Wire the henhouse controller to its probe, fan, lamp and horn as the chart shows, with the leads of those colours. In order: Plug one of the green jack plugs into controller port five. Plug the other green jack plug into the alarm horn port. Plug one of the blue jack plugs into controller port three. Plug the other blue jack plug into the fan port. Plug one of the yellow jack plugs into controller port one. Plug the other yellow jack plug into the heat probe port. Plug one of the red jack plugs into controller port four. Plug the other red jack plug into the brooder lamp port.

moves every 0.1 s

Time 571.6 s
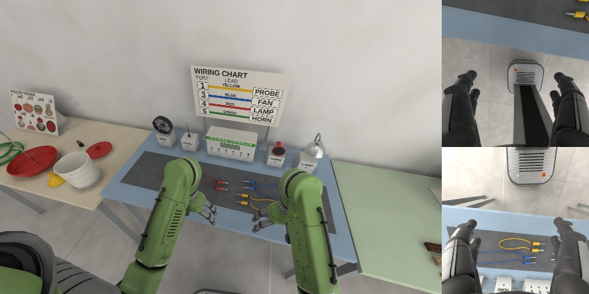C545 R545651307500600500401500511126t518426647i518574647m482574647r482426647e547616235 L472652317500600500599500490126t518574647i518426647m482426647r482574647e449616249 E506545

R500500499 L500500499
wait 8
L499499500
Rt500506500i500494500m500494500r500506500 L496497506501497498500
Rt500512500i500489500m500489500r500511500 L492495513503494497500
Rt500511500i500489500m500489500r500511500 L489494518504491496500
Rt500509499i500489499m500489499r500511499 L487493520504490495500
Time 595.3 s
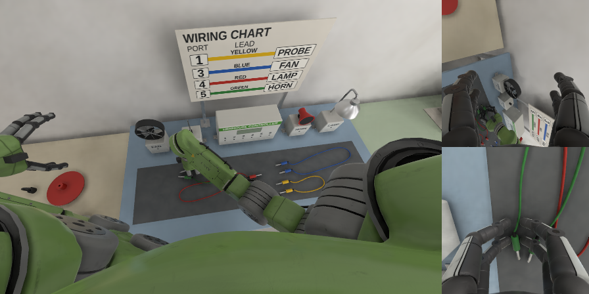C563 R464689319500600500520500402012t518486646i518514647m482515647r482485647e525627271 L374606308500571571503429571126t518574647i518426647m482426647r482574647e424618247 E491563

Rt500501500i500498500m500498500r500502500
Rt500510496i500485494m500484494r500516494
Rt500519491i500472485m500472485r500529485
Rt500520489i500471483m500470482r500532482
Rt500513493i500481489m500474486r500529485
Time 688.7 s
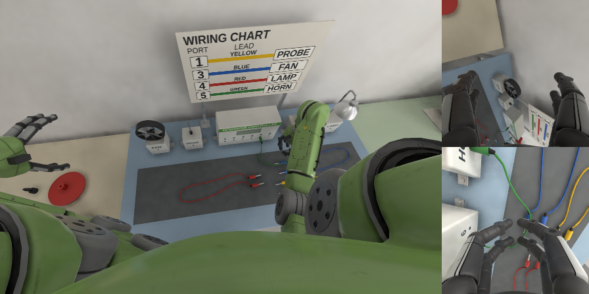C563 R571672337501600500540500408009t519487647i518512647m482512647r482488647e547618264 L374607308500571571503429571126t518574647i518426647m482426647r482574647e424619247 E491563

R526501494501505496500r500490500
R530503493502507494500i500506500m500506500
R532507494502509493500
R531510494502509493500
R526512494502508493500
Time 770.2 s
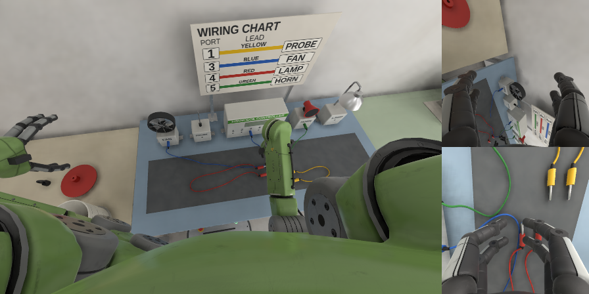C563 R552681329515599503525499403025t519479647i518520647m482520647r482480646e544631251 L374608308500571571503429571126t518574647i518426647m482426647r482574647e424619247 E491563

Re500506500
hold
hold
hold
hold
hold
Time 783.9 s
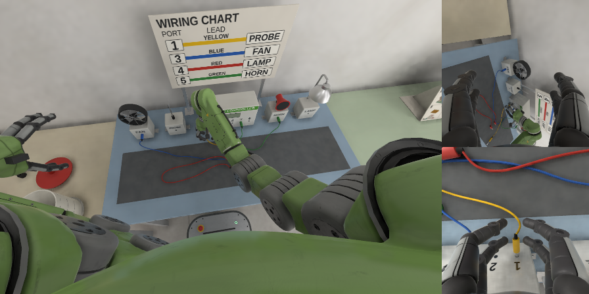C563 R480681359499600501401500486025t519479646i518520646m482521646r482479647e520630294 L374606308500571571503429571126t518574647i518426647m482426647r482574647e424619247 E491563

R502502491
R501501492
hold
hold
R501500499
R501500499
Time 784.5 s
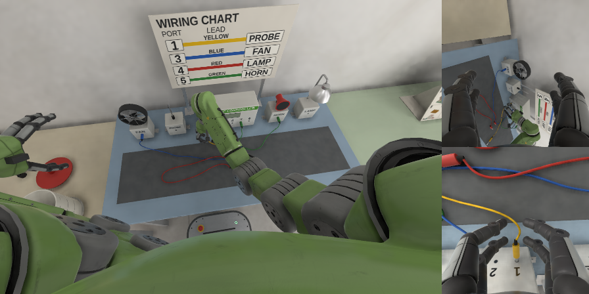C563 R480682357499600501401500486025t519479646i518520646m482521646r482479647e521631292 L374606308500571571503429571126t518574647i518426647m482426647r482574647e424619247 E491563

Rt500502500i500498500m500498500r500503500
R501498499t500505500i500496500m500496500r500505500
R501497499m500496500r500505500
Rt500504500i500496500m500496500r500505500
Rt500504500i500496500m500496500r500505500
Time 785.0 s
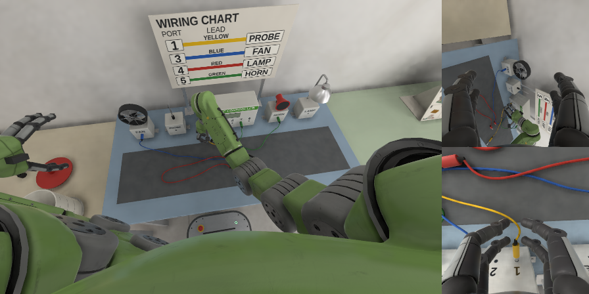C563 R480681357499600501401500486016t519484646i518517646m482517646r482484647e521631292 L374606308500571571503429571126t518574647i518426647m482426647r482574647e424619247 E491563

Rt500504500i500496500m500496500r500505500
Rt500504500i500496500m500496500r500506500
Rt500504500i500496500m500496500r500506500
Rt500504500i500496500m500496500r500506499
Rt500504500i500496500m500495500r500506499
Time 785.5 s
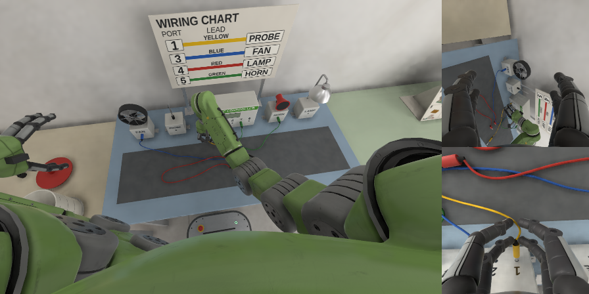C563 R480681357499600501401500486005t519490646i518511646m482512647r482491647e521631292 L374606308500571571503429571126t518574647i518426647m482426647r482574647e424619247 E491563

Rt500504500i500496500m500495500r500501499
Rt500504500i500496500m500494499
Rt500504500i500496500m500493499r500501499
Rt500505500i500495500
Rt500505500i500494500m500494500r500502500
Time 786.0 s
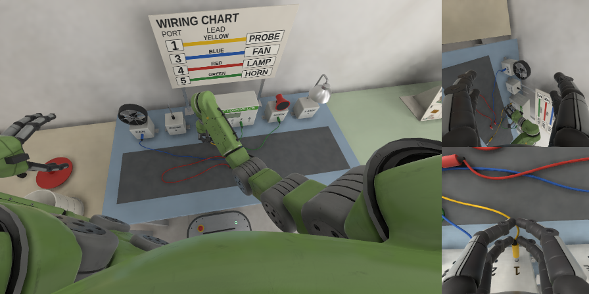C563 R480681357499600501401500486000t519495647i518508647m482509647r482489647e521631292 L374606308500571571503429571126t518574647i518426647m482426647r482574647e424619247 E491563

Rt500505499i500493499m500498499r500502499
Rt500504498i500495498m500496498r500504498
Rt500511494i500484492m500485493r500515493
Rt500520488i500471482m500472484r500528485
Rt500529481i500460471m500461473r500539474
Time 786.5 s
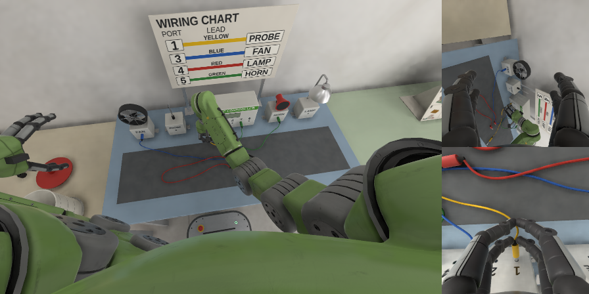C563 R480681357499600501401500486000t519496647i518507648m482508647r482490647e521631292 L374606308500571571503429571126t518574647i518426647m482426647r482574647e424619247 E491563

Rt500529481i500459470m500460472r500540473
R501499501
R501499503m500460472
R500499504
R500498506
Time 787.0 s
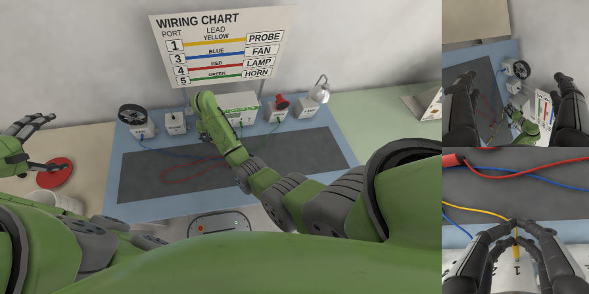C563 R480682358499600501401500486000t519497647i518507647m482507647r482491646e521631293 L374606308500571571503429571126t518574647i518426647m482426647r482574647e424619247 E491563

R500498507r500538474
R500499508
R500499509
R500499511
R500499512
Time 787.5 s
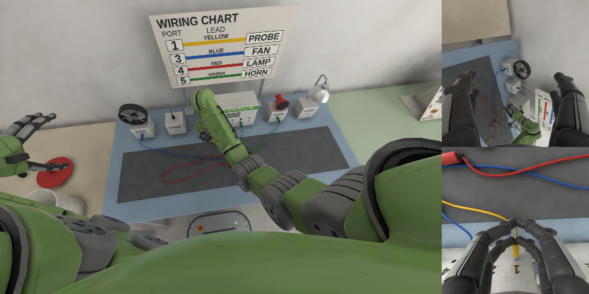C563 R480681360500600500401500486000t519497647i518507647m482507647r482491646e520630295 L374606309500571571503429571126t518574647i518426647m482426647r482574647e424619248 E491563

R500499513
R501501502500500500500
hold
hold
hold
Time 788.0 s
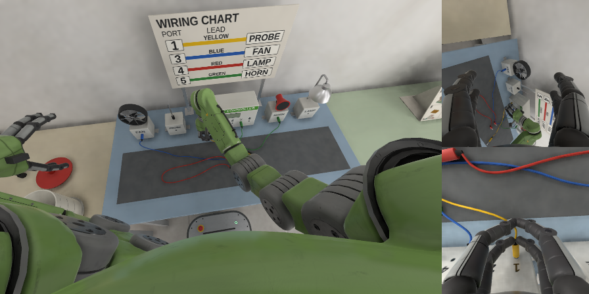C563 R480681359500600500401500487000t519497647i518507647m482508647r482492646e520629294 L374607308500571571503429571126t518574647i518426647m482426647r482574647e424619247 E491563

R501501499
hold
hold
hold
hold
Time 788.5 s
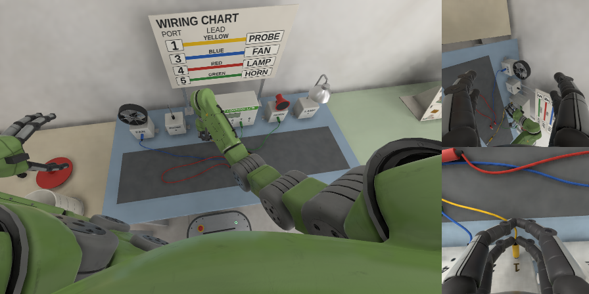C563 R480681360500600500401500487000t519497647i518507647m482507647r482492646e520629294 L374606308500571571503429571126t518574647i518426647m482426647r482574647e424619247 E491563

hold
hold
hold
hold
hold
hold
hold
hold
hold
hold
hold
hold
hold
hold
hold
hold
hold
hold
Rm500460471
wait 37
R501503500
R501504500
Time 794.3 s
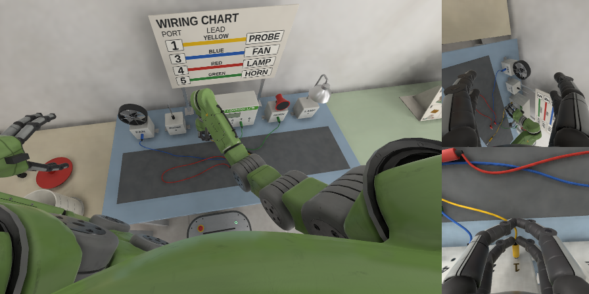C563 R480681360500600500401500487000t519497647i518507647m482508647r482492646e520629294 L374606308500571571503429571126t518574647i518426647m482426647r482574647e424619247 E491563

R501504502
R501503504
R501503506
R501503507
R500503508
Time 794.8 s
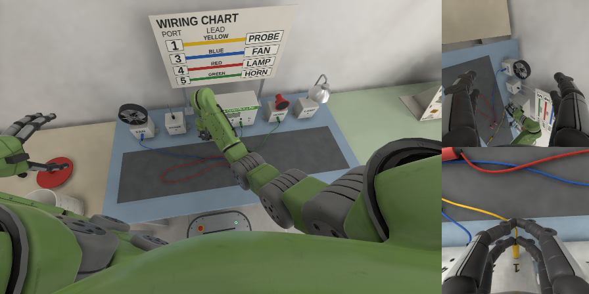C563 R479682361499600500401499487000t519497647i518507647m482508647r482492646e519629297 L374606309500571571503429571126t518574647i518426647m482426647r482574647e424619248 E491563

R500503510
R500503511
R500502511
R500502511
hold
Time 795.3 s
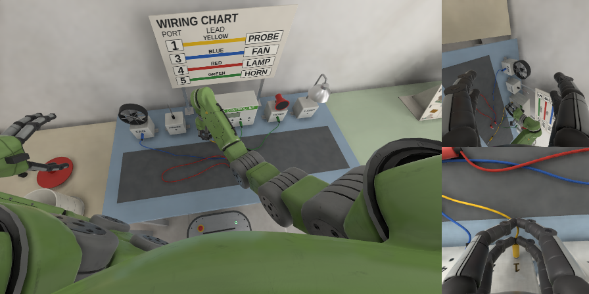C563 R479682362500600499401500487000t519497647i518507647m482508647r482492646e519628298 L374606309500571571503429570126t518574647i518426647m482426647r482574647e424619249 E491563

R500502510
hold
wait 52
R500501510
R500500510
hold
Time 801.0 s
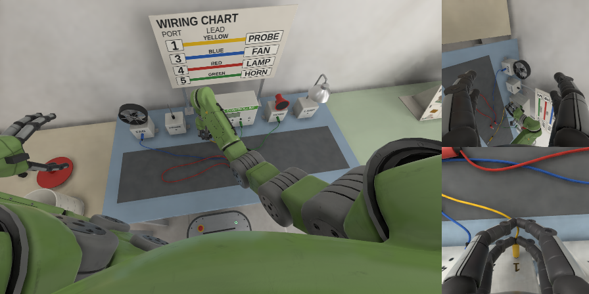C563 R479682362500600499401500487000t519497647i518507647m482508647r482492646e519628298 L374606309500571571503429570126t518574647i518426647m482426647r482574647e424619249 E491563

R500499509
hold
R500499506
hold
hold
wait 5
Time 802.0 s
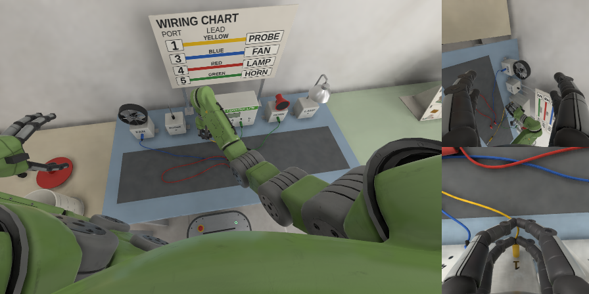C563 R479682362500600499401500487000t519497647i518507647m482508647r482492646e519628298 L374606308500571571503429571126t518574647i518426647m482426647r482574647e424619248 E491563

hold
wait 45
R501500503
R501501501
R501501499r500537475
R501502497
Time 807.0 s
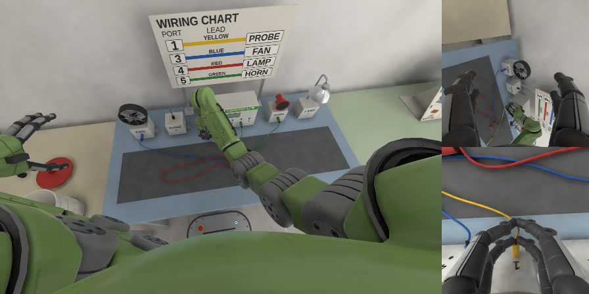C563 R479682362500600500401500486000t519497647i518507647m482508647r482492646e519628296 L374606308500571571503429571126t518574647i518426647m482426647r482574647e424619247 E491563

hold
hold
hold
hold
hold
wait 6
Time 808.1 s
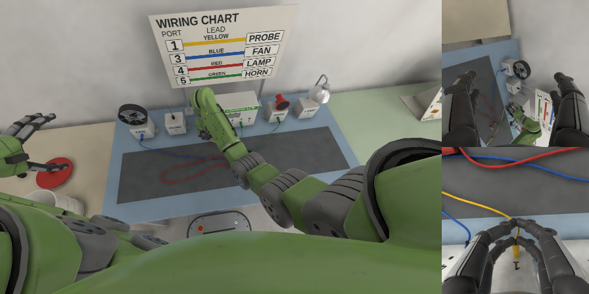C563 R479682361500600501401500486000t519497647i518507647m482508647r482492646e519629295 L374606308500571571503429571126t518574647i518426647m482426647r482574647e424619247 E491563

hold
hold
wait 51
R501501496
R502500495
R501500495
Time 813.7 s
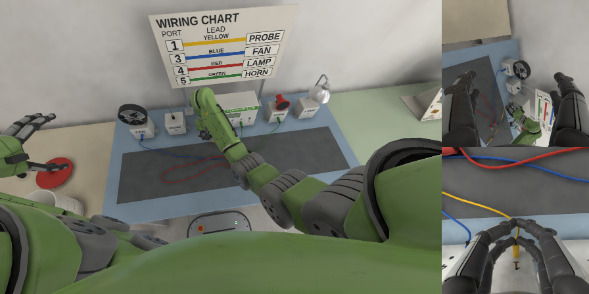C563 R480682361500600501401500486000t519497647i518507647m482508647r482492646e520629295 L374606308500571571503429571126t518574647i518426647m482426647r482574647e424618246 E491563

hold
hold
hold
hold
hold
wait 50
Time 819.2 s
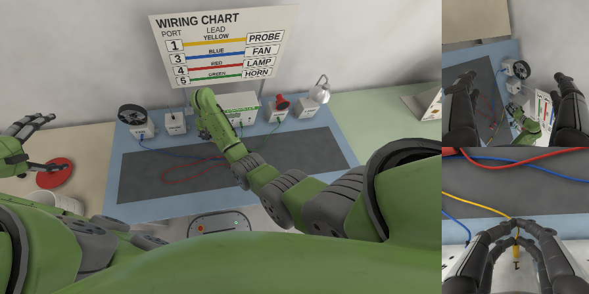C563 R480682360500600501401500486000t519497647i518507647m482508647r482492646e520629294 L374606308500571571503429571126t518574647i518426647m482426647r482574647e424618246 E491563

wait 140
R501501497t500527482i500460471m500460472r500536476
R502499498t500517488i500471480m500471481r500526484
R504492495499499500500t500497497i500495494m500494494r500505496
R506484492499498500500t500484500i500513499m500511499r500488501
R507484490500494501500t500483501i500515500m500513499r500485501
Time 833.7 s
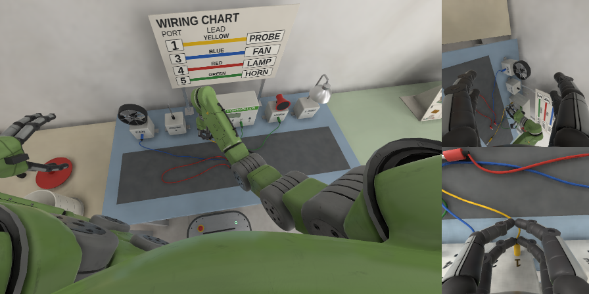C563 R481678359500600500401499484005t519489645i518510645m482511646r482490645e520629294 L374607308500571571503430571126t518574647i518426647m482426647r482574647e424618246 E491563

R508486491501489501500m500514500r500483503
R509491492501487500500i500508501m500508501r500492501
R508493493500486500500m500502500
R508495493500486500500
R509496494500486500500m500499500
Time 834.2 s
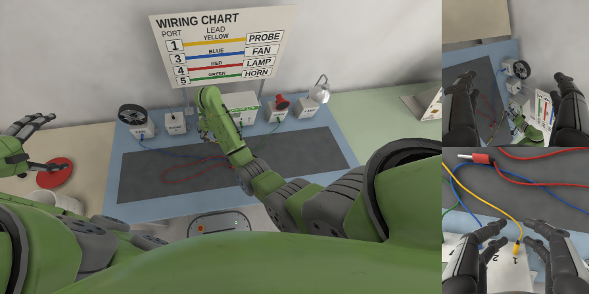C563 R485674356499600501408499461026t519479647i518521646m482522646r482478646e523630291 L374606308500571571503429571126t518574647i518426647m482426647r482574647e424619247 E491563

R509496494500485501500
R510497493500484501500
R510497492501484501500
R511497493501484500500
R511498493500484500500
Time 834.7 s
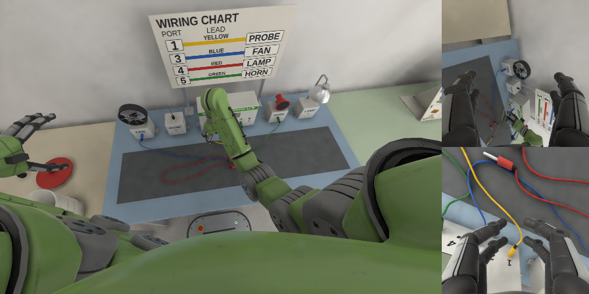C563 R489673353497600502423499437027t519479647i518521646m482521646r482478646e526632287 L374606308500571571503429571126t518574647i518426647m482426647r482574647e424619247 E491563

R510498493500484501500
R510499493500483501500
R511499493500483501500
R512499492500483500500
R512499492500483500500
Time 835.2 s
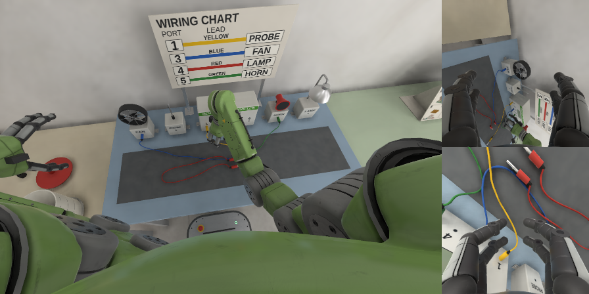C563 R494672350495600501443498418027t519479647i518521646m482521646r482478646e530632283 L374606308500571571503429571126t518574647i518426647m482426647r482574647e424619247 E491563

R512499493500482500500
R512500494500482501500
R512501494500482501500
R512501493500482500500
R512500493500482500500
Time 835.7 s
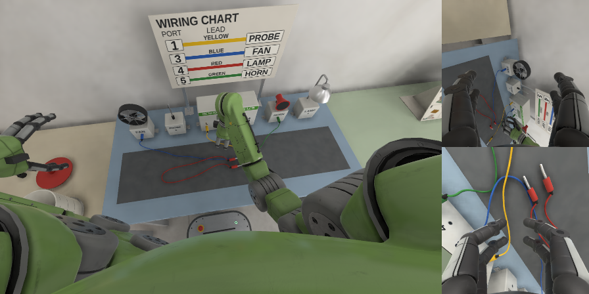C563 R500673346495600499476498403027t519479647i518521646m482521646r482478646e533632279 L374606308500571571503429571126t518574647i518426647m482426647r482574647e424619247 E491563

R513500493500482500500
R513500493500481501500
R513500492500481500500
R513501493500481500500
R513502493500481500500
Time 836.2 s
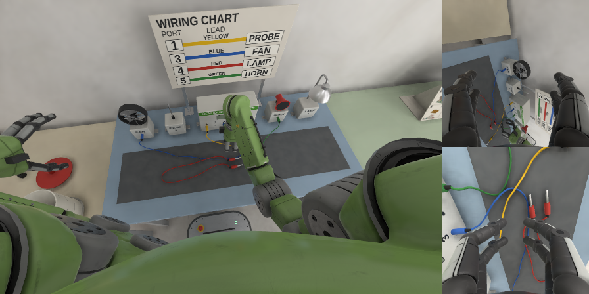C563 R506673343495600497506498400027t519479647i518521646m482521646r482478646e536632276 L374606308500571571503429571126t518574647i518426647m482426647r482574647e424619247 E491563

R513502493500481500500
R513501492500481500500
R513501493500481500500
R513501493500481500500
R514502493501481500500
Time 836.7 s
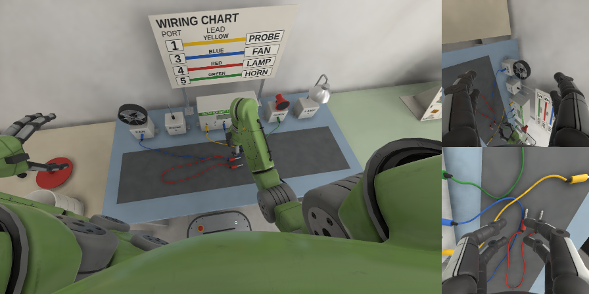C563 R513674339496600496543498410027t519479647i518521646m482521646r482478646e539631271 L374606308500571571503429571126t518574647i518426647m482426647r482574647e424619247 E491563

R514502493501482499500
R513502494501482499500
R512502494500481499500
R512501494500481500500
R512501493501481500500
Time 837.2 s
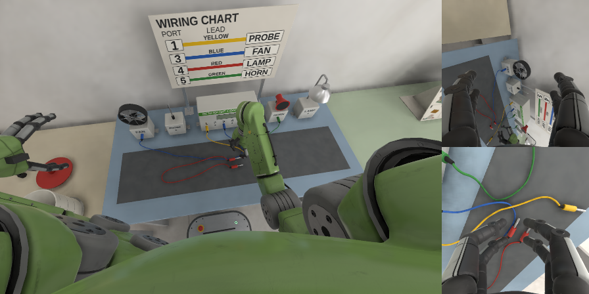C563 R519675337498600496568498427027t519479647i518521646m482521646r482478646e541629267 L374606308500571571503429571126t518574647i518426647m482426647r482574647e424619247 E491563

R513502493501482500500
R513502493501482499500
R512502494501482499500
R512503493501482500500
R512502494501482500500
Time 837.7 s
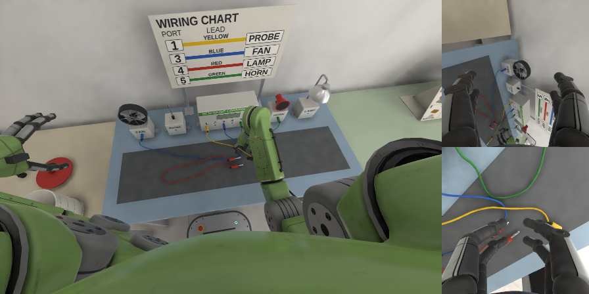C563 R526676333499600497590499456027t519479647i518521646m482521646r482478646e542629262 L374606308500571571503429571126t518574647i518426647m482426647r482574647e424619247 E491563

R512502494501482500500
R512502493501483500500
R512502493502483500500
R512502493502483500500
R511502493501483500500
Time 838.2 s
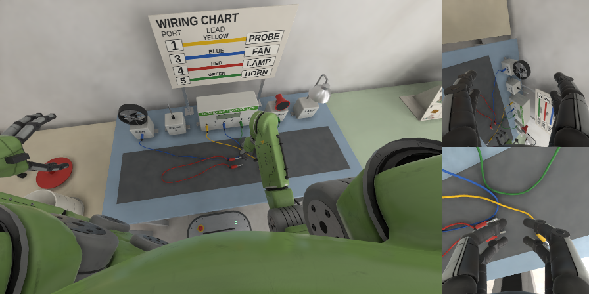C563 R531677331500600500599500486027t519479647i518521646m482521646r482478646e544628256 L374606308500571571503429571126t518574647i518426647m482426647r482574647e424619247 E491563

R511502493501484500500
R510503494502484500500
R510503493502485500500
R511502493502485500500
R511503493501485500500
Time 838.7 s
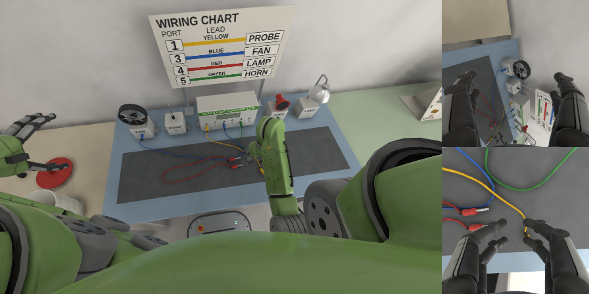C563 R537679327499600502599500514027t519479647i518521646m482521646r482478646e544627251 L374606308500571571503429571126t518574647i518426647m482426647r482574647e424619247 E491563

R511503493501485500500
R509503493502486501500
R509503492502486501500
R501500499500500500500
hold
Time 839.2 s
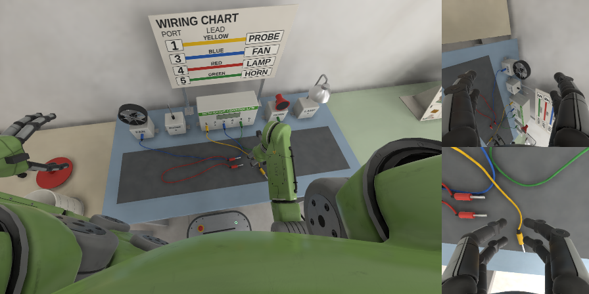C563 R539680326498600504596501528027t519479647i518521646m482521646r482478646e544627247 L374606308500571571503429571126t518574647i518426647m482426647r482574647e424619247 E491563

hold
R500500500
hold
hold
hold
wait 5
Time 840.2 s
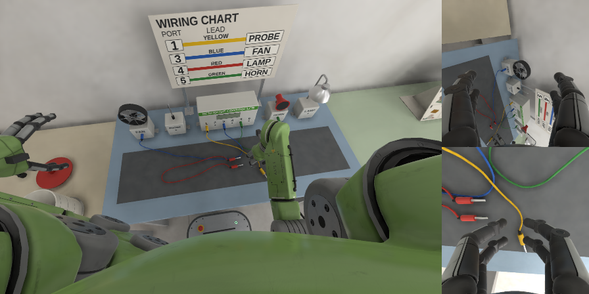C563 R539680326498600503596501527027t519479647i518521646m482521646r482478646e544627248 L374606308500571571503429571126t518574647i518426647m482426647r482574647e424619247 E491563

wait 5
R503500497501498500500
R505502494501496501500
R506504491502493501500
R501500499500500500500
hold
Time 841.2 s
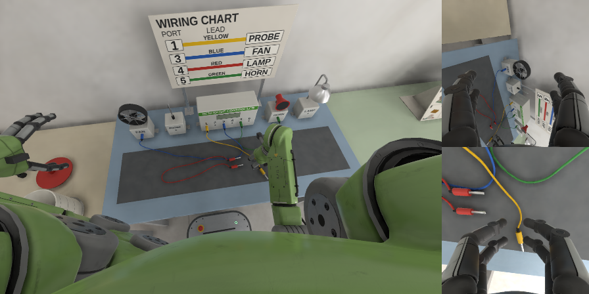C563 R540681324497600505595501532027t519479647i518521646m482521646r482478646e544627245 L374606308500571571503429571126t518574647i518426647m482426647r482574647e424619247 E491563

hold
hold
hold
hold
R499499499
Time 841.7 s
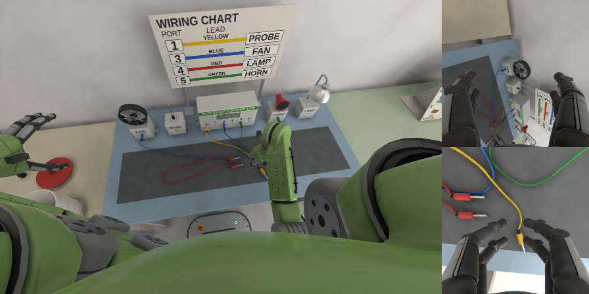C563 R540680325498600504595501530027t519479647i518521646m482521646r482478646e544627246 L374606308500571571503429571126t518574647i518426647m482426647r482574647e424619247 E491563

R498499500 B499498500
R496500502 B497496500
R494500502 B496494500
R492500502 B496492500
R491499503 B495490500
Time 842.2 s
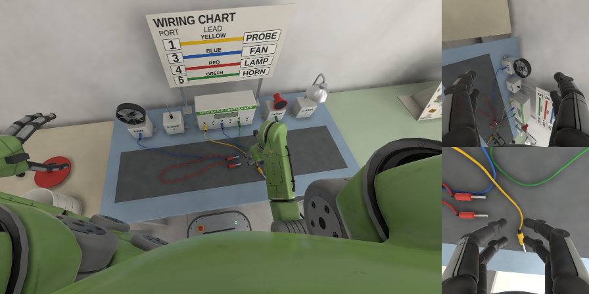C563 R537680326498600504595501530027t519479647i518521646m482521646r482478646e544627248 L374606308500571571503429571126t518574647i518426647m482426647r482574647e423619247 E491563

R489500505 B494489500
R487500505 B493488500
R486500505 B492487500
R486499505 B492487500
R486499504 B493488500
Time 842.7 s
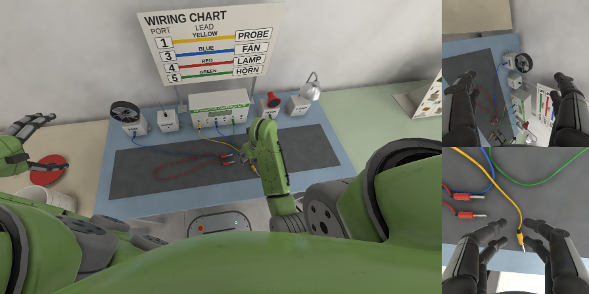C563 R529680329498600504595501530027t519479647i518521646m482521646r482478646e544628252 L374606308500571571503429571126t518574647i518426647m482426647r482574647e423619247 E491563

R486499504 B493488500
R486500505 B493488500
R487500505 B494489500
R489500504 B495490500
R491499503 B495492500
